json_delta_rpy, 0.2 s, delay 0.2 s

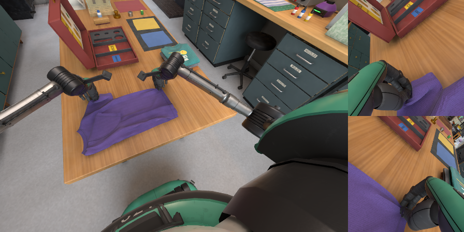R 566 -189 14, 0 -1 -100, 100 2 0, 0, tips 16 45 121, 20 58 125, 5 56 124, -12 53 122, -28 55 109. L 607 87 16, 1 0 -100, -100 -1 -1, 0, tips 15 -50 121, 21 -57 125, 4 -53 125, -13 -52 122, -28 -54 109. Base. Head -25 50. Camera 129 -33 484, 47 -28 -84, -42 -90 6

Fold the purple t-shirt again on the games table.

{"right": {"thumb": {"thumb_x": 0.2, "thumb_y": 1.0, "thumb_z": -0.2}, "middle": {"middle_x": -0.2, "middle_y": -1.1, "middle_z": -0.3}}, "left": {"thumb": {"thumb_x": 0.1, "thumb_y": -1.2, "thumb_z": -0.1}, "index": {"index_x": 0.2, "index_y": 2.1, "index_z": 0.4}, "middle": {"middle_x": 0.2, "middle_y": 1.9, "middle_z": -0.2}}}
